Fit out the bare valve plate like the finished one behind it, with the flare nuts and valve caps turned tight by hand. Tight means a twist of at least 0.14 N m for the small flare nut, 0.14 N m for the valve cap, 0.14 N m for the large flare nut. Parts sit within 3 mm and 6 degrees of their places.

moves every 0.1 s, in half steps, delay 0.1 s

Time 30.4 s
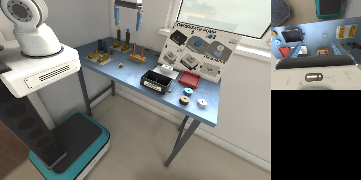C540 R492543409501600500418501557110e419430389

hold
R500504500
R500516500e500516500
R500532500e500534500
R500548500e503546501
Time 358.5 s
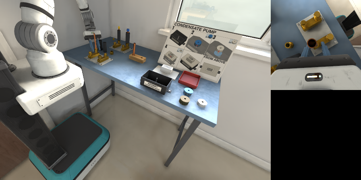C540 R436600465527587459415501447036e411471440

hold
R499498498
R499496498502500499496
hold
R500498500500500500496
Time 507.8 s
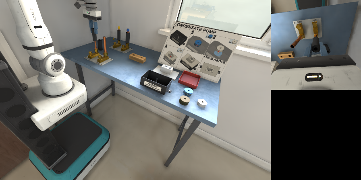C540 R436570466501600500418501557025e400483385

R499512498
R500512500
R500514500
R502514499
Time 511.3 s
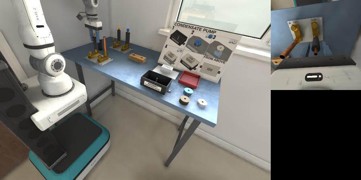C540 R436583466501600500418501557052e402483389

hold
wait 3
R508496514
R517494530
R527492544
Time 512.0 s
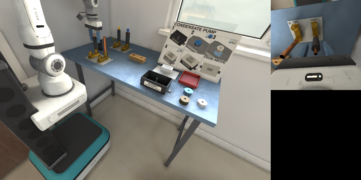C540 R437583468501600500418501557052e404484392

R529494552500500500504
R516500557
R500510562
R485518563
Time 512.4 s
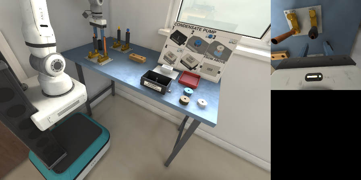C540 R441583480501600500418501557056e408485402

R478522563
R478520558
R481516552
R489512541
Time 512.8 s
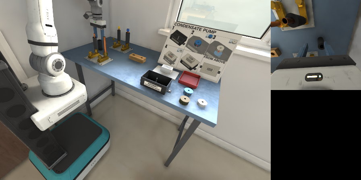C540 R437586491501600500418501557056e410488413

R493510529500500500503
R496506514
R498502505500500500497
hold
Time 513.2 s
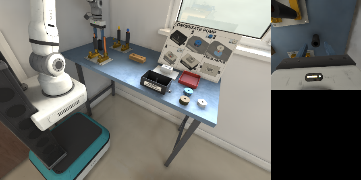C540 R436588497501600500418501557059e410489416

hold
hold
hold
R502512499501500502497
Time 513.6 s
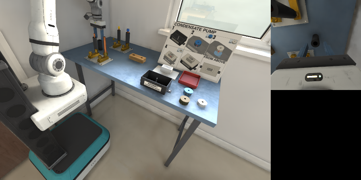C540 R436588497501600500418501557052e410489416

R502524499
R503536501500500500497
R502540499
R503536498500500500497
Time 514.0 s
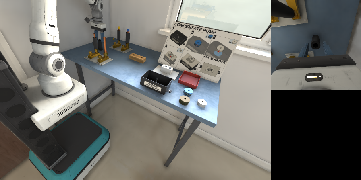C540 R436595497501600500418501557049e411490419

R503524498
R502512499
hold
hold
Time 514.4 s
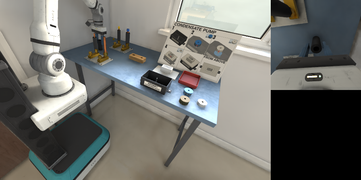C540 R437598496500600500418500557046e412491420

hold
R498498501
R498498501500500500497
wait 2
R500498500500500500497
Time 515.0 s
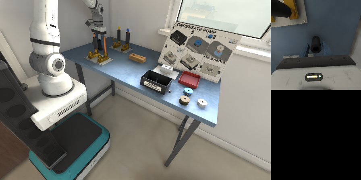C540 R436598496500600500418500557043e412491420

hold
R500500500500500500497
hold
R500500500500500500497
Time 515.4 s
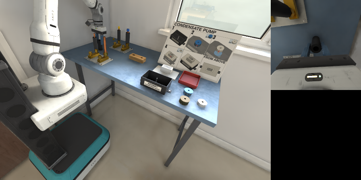C540 R436598497500600500418500557037e412491420

hold
R500500500500500500497
R500500500
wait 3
R503478501
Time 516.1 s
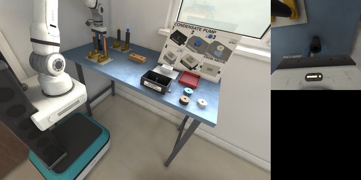C540 R436598497500600500418500557032e412491420

R503452501
R504424495
R504412491
R508408482
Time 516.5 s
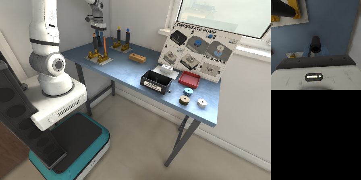C540 R437587496501600500418500557032e410489414

R512410473
R516412463
R519416457
R523422451
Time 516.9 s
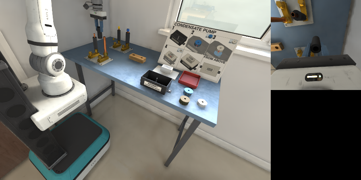C540 R440566489500600500418500557032e408486404

R526430444
R532442434
R536456425
R538472417
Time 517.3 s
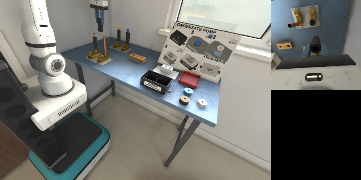C540 R446555478500600500418500557032e405484393

R536484413
R535492419
R531494428499500498500
R523496446
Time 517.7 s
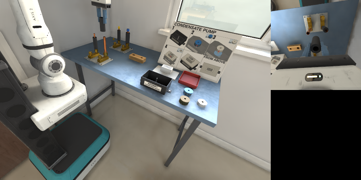C540 R453552461500600501418500557032e400483383

R513498463
R508500482
R503500494
hold
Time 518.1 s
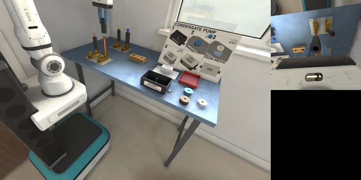C540 R456551454501600500418501557032e398483381

hold
R500506500
R497512499
R497520499
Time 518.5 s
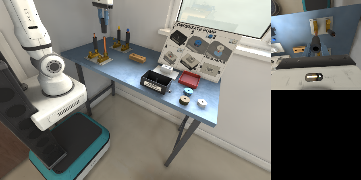C540 R455552454501600500418501557032e398483381

R497522499
R497520499
R497514499
hold
